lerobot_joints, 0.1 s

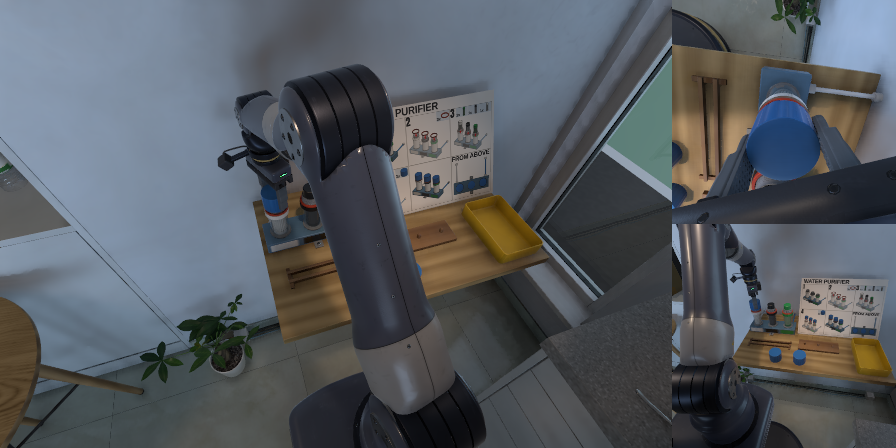R joints -11 44 66 0 69 76, 589 106 162, 1 0 -100, 90 43 1, 57. Torso joints 547. Base. Head -17 50. Camera 15 131 719, 62 -19 -76, -30 -95 0
{"j1.pos": -11.3, "j2.pos": 44.4, "j3.pos": 66.4, "j4.pos": -0.1, "j5.pos": 68.8, "j6.pos": 76.1, "grip.pos": 52, "t1.pos": 547.2, "forward.pos": 0.0, "left.pos": 0.0, "turn_left.pos": 0.0, "pan.pos": -17.3, "tilt.pos": 49.8}

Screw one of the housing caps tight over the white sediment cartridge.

{"j1.pos": -11.3, "j2.pos": 44.7, "j3.pos": 66.8, "j4.pos": 0.1, "j5.pos": 68.7, "j6.pos": 80.0, "grip.pos": 49, "t1.pos": 546.9, "forward.pos": 0.1, "left.pos": 0.0, "turn_left.pos": 0.0, "pan.pos": -17.3, "tilt.pos": 49.7}
